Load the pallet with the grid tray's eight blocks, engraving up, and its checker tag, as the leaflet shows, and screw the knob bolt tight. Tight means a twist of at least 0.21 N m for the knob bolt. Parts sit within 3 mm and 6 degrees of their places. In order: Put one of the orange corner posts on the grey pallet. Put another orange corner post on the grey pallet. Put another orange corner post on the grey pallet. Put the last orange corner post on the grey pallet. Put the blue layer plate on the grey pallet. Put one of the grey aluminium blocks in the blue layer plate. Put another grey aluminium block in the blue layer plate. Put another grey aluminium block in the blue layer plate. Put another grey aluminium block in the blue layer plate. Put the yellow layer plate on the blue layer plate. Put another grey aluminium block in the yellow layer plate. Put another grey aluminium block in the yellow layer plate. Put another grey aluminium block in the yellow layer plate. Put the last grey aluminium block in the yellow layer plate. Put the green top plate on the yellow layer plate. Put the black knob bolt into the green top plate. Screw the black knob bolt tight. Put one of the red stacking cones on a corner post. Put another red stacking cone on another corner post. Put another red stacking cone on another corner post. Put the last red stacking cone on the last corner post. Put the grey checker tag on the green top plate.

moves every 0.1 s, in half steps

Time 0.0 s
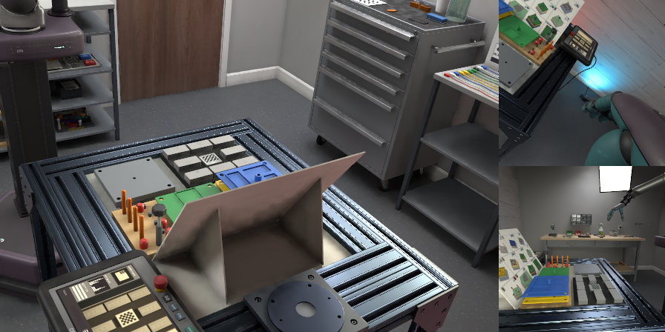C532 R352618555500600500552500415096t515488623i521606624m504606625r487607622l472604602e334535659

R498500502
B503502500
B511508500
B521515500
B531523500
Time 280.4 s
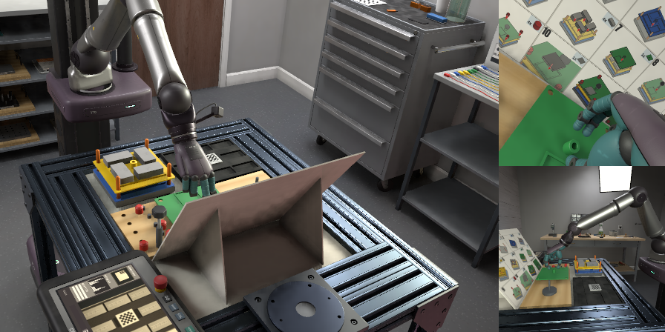C532 R489688501500600500552500415032t515524625i524571625m506571625r490540566l479539559e437594593

R500528502
R500520502
R500514502
hold
hold
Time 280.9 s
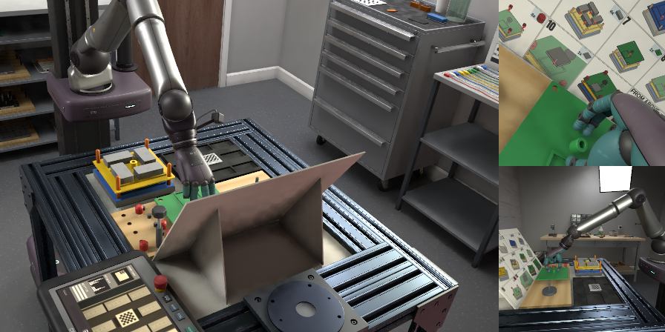C532 R489691501500600500552500415033t515523625i524571625m506571625r490540566l479539559e438596592

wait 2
R496498501
R494498501
R492498501
R492498501
hold
R496498501
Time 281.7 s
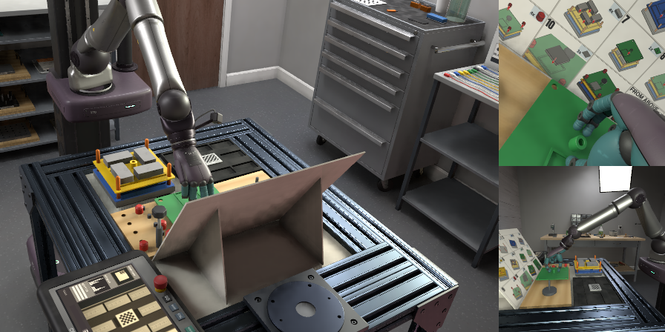C532 R488691501500600500552500415033t515523625i524571625m506571625r490540566l479539559e437595592

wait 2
Rt500507500i500495500m500496500
hold
Ri500495500m500496500
Rt500505500i500495500m500496500
Rt500505500i500495500m500496500
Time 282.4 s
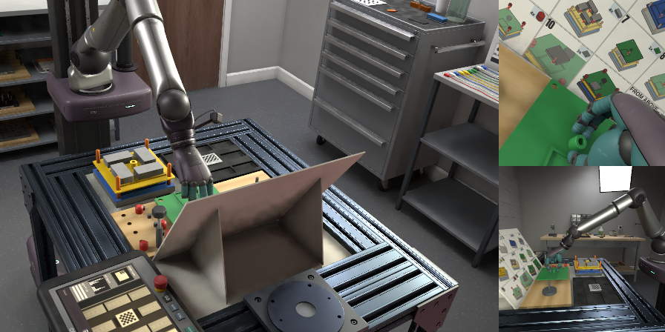C532 R488691501500600500552500415022t515530625i524566625m506567625r490540566l479539559e437595592

Rt500505500i500495500m500496500
Rt500505500i500495500m500496500
Rt500501499i500495500m500496500
Ri500499500m500496500
Rt501507498i499498499m500499499
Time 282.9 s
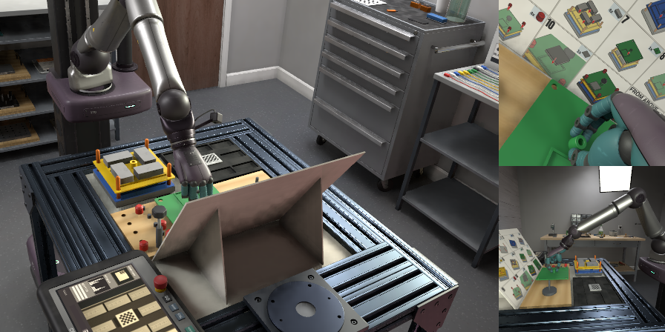C532 R488691501500600500552500415013t515533625i524560626m506562625r490540566l479539559e437595592

Rt501514496i499496498m500497498r500500498l500500498
Rt502518494i498493497m500495497r500500497
Rt502516495l501500497
Rm499493497r500500497l501501497
Rr500500497
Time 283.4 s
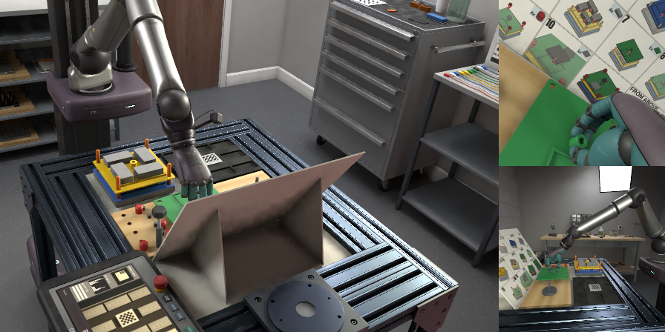C532 R488692501500600500552500415010t515536624i524560625m506562625r490540562l479540556e437595592

Ri499492498l500500498
Rt502515495r500500497l500500498
Rm500493497l500500498
Rt501516494i498492497r500501497l500501498
R498496500l500501498
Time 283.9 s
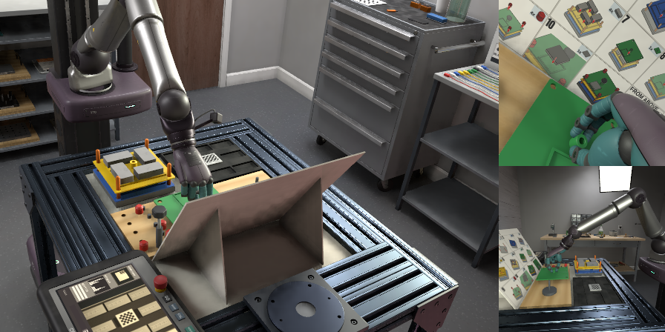C532 R488692501500600500552500415009t515536624i524559625m506562625r490541558l479540553e437595592

R496494499
R496492499r500501498
R496488497l500501499
R496486497
R498482498
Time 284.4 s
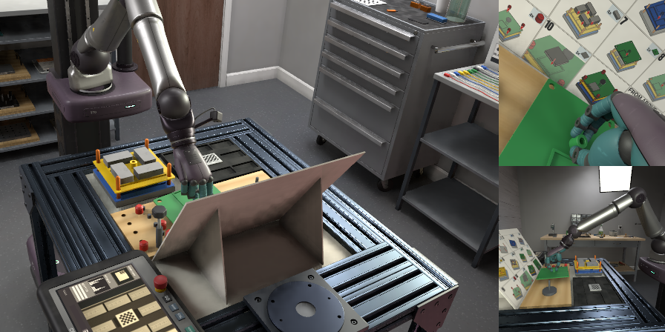C532 R488690501500600500552500415009t514536624i524559625m506562625r490542556l478542551e437595592

R498478500r499501499
R498474500
R498470500
R498468500
R498464502
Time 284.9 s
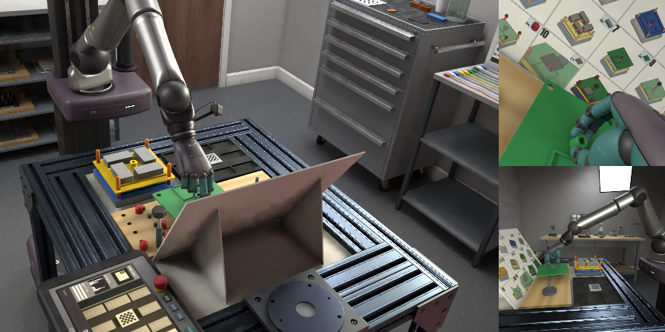C532 R488685501500600500552500415009t514537624i524559625m506562625r490543556l478542551e436594594

R496462501
R496462501
R495462503
R491462505
R486464510
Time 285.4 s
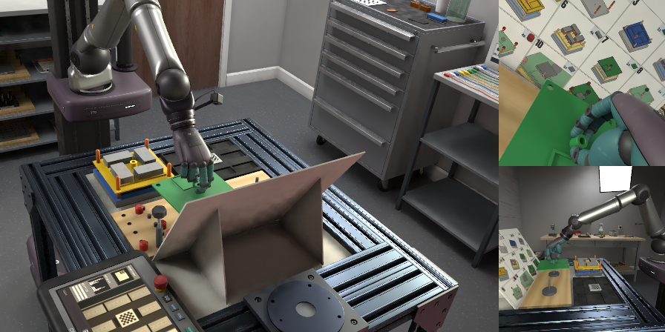C532 R487678501500600500552500415009t514537624i524559625m506562625r490543556l478542551e435591596

R478468515
R469472522
R460476529500502500500
R448484537
R440488540
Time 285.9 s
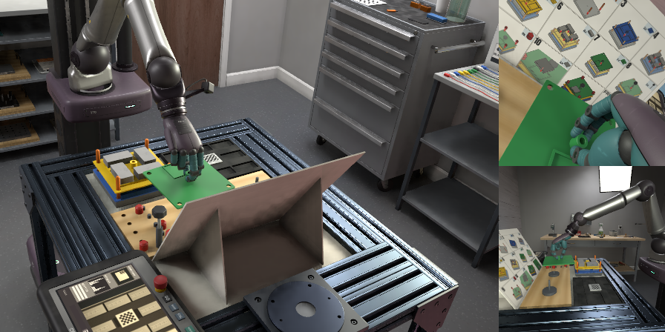C532 R482674506500600500552500414009t514537624i524559625m506562625r490543556l478542551e430586601

R435492543
R433494545
R431496547500502500500
R431496547t503515495m500492497
R433496547
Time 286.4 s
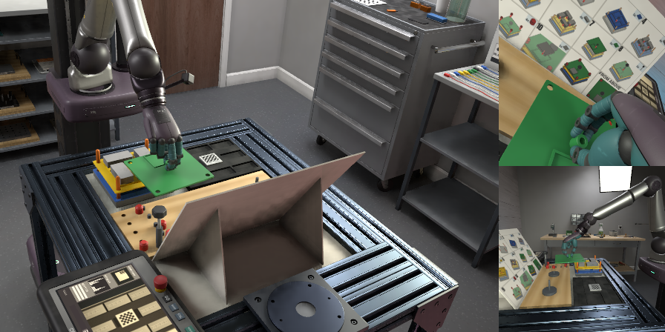C532 R469673514500600500551499414009t514537624i524559625m506562625r490543556l478542551e420579608

R435496547
R433496545502502500500
R433496545
R435498545
R441500542
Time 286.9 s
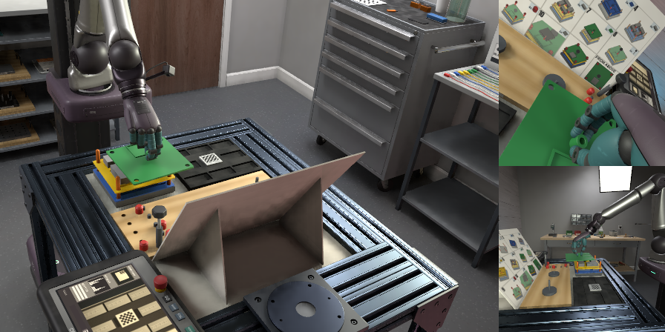C532 R455673524500600500550500413009t514537624i524559625m506562625r490543556l478542551e411574615

R447500535500502502500
R453500530
R460502529
R464504525500500500500
R469504522
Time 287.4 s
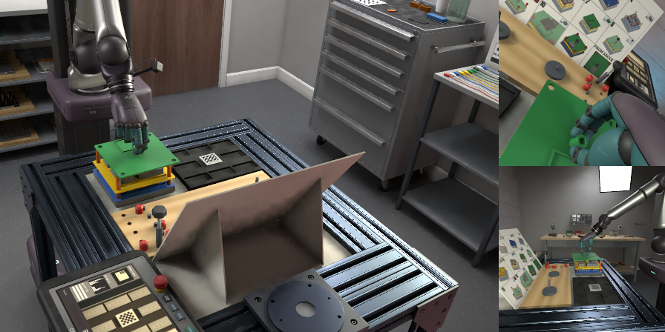C532 R446673530500600500549500413009t515537624i524559625m506562625r490543556l478542551e405572621

R475502519
R482502514
R487500508
hold
hold
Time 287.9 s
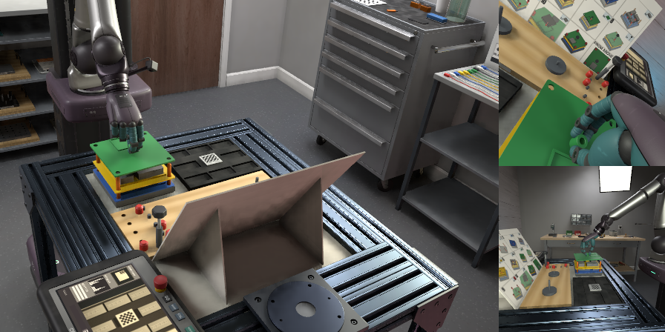C532 R443674532500600500549500413009t515537624i524559625m506562625r490543556l478542551e403571622

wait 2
R500500502
hold
R500502502498502500500
R498504502t501515495i498491497m500491496
R498506502498504498500
R498506500498504498500
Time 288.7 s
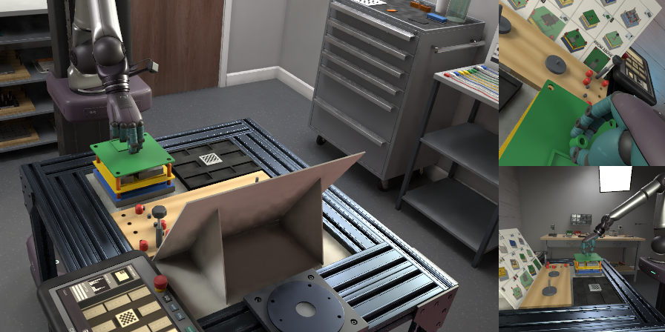C532 R443675532500600499548499413009t514536624i523558625m506561625r490543556l478542551e403571622

R500504500498504498500
R502504500
R502502502498502500500
R500500502498502500500
hold
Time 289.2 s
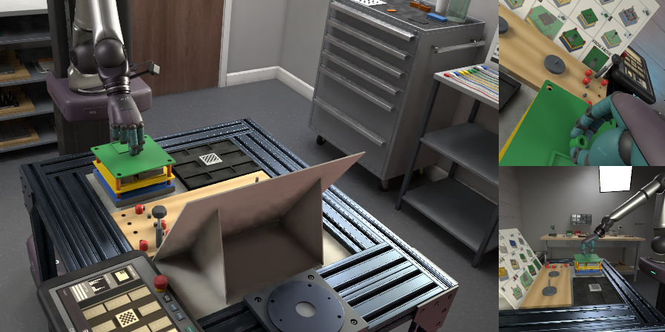C532 R444676532501600498547498412009t514536624i523558625m506561625r490543556l478542551e403572622

hold
hold
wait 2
R498498502500502500500
R498496502500504500500
hold
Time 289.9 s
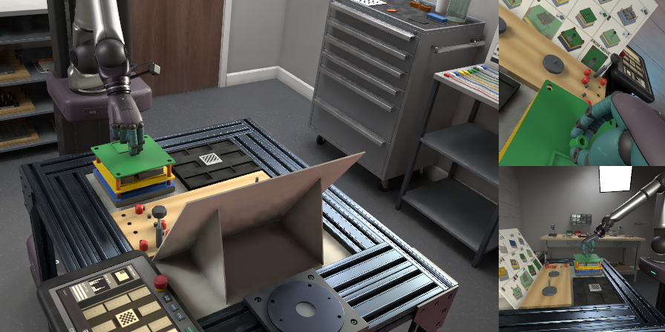C532 R444676532501600498545498411009t514536624i523558625m506561625r490543556l478542551e404572622

R500496502500504500500
R500498502500504500500
hold
hold
R498498502500502500500
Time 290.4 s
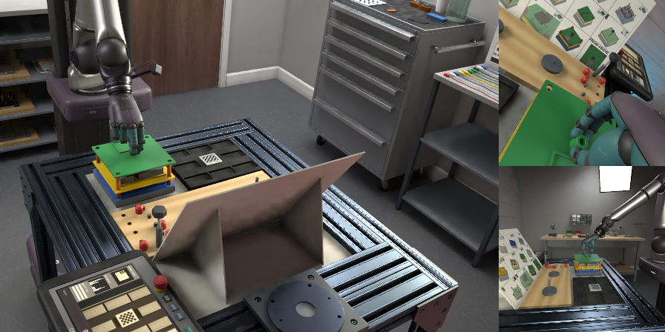C532 R444676532501600498543498410009t514536624i523558625m506561625r490543556l478542551e404572623

hold
hold
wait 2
R498500502
R497502504
R498504502
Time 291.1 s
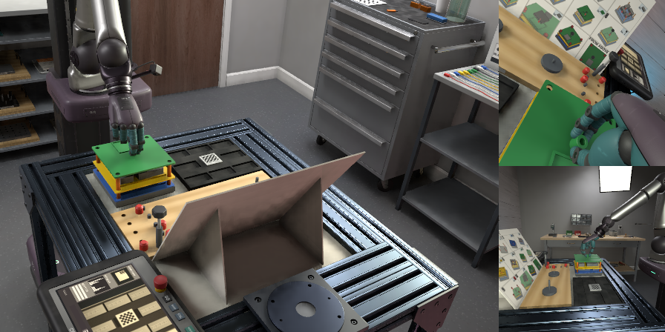C532 R444676533500600498543498410009t514536624i523558625m506561625r490543556l478542551e404572623

R498506502
R498506500
R496506499t503515495i499492497
hold
hold
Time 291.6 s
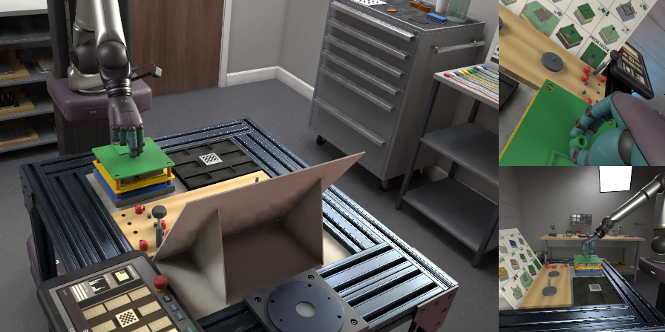C532 R444677532500600498543498410009t514536624i524558625m506561624r490543556l478542551e405572622

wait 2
R500500502
hold
R500502502
R500504502
R500506502
R498506500
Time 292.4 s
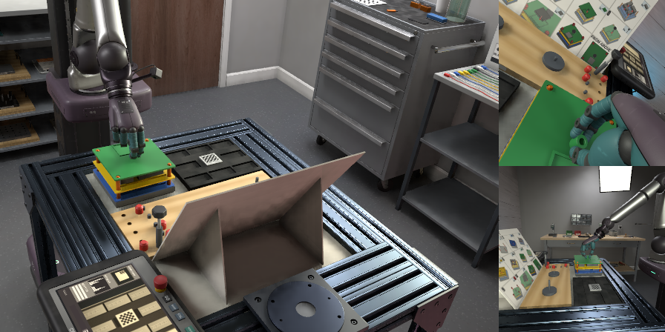C532 R444678533500600498543498410009t514536624i524558625m506561624r490543556l478542551e405572621

R498508500
R496508499
R496508501
R498506502
R498504502
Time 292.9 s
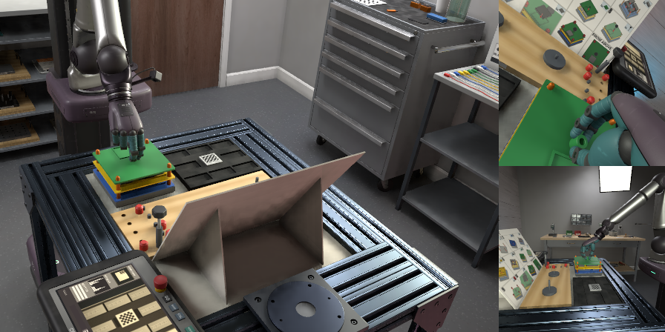C532 R444680532500600498543498410009t514536624i524558625m506561624r490543556l478542551e406572620

R498502502
R498502502
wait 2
Rt501508498i499496499m500496499
Rt500501500i500500501m500499500
Rt500498500i500502500m500502500
Rt500496500i500504500m500504500
Rt500488500i500511499m500511500r500499502l500499501
Rt501478499i501520499m500520500r501497503l500500503
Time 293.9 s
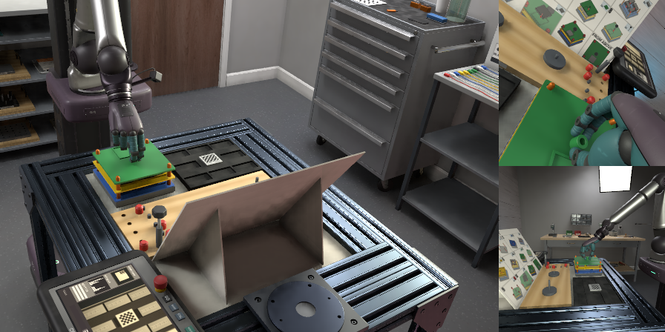C532 R444681532501600498543498410013t514535624i524561625m506564625r490543556l478542551e406572620

Rt501476499i500516500m500513500r500498506l500499503
R497500504t501475499i499508500m500505500r500499504l501498506
Rt500494500r500500503
Rt500504501r500500502l500500503
Rr500500502l500500502
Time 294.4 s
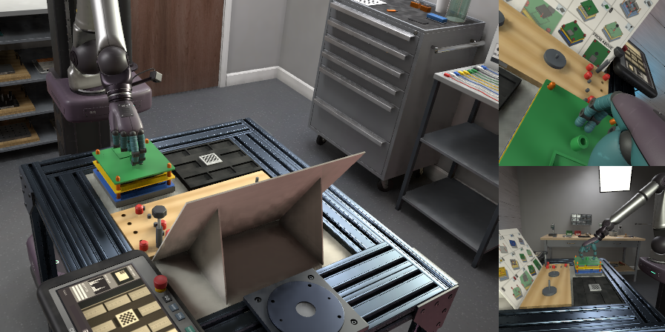C532 R444681532500600498543498410051t515511623i524577625m506578625r490540562l478539558e406572620

Rt500505501r500500502
Rr500500502
Rr500500502l501500501
Rt500501500r500500502
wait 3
R498496502
R498494502
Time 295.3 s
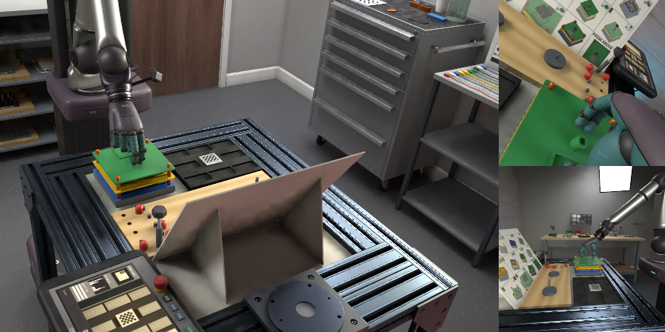C532 R444681532500600498543498410046t515517624i524577625m506577625r490540566l479540559e406572620

R498488502
R500482500
R500474498
R501468496
R504462488
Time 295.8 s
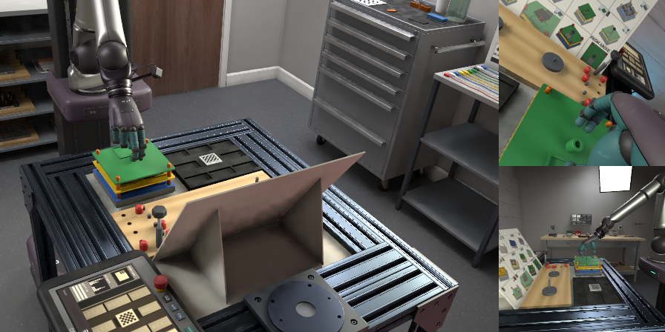C532 R444677532501600498543498410046t515517624i524577625m506577625r490540566l479540559e405572622

R509462479502502500500
R516464462502506500500e527506494
R524468445502510500500
R528472429500514500500
R530474417500516500500
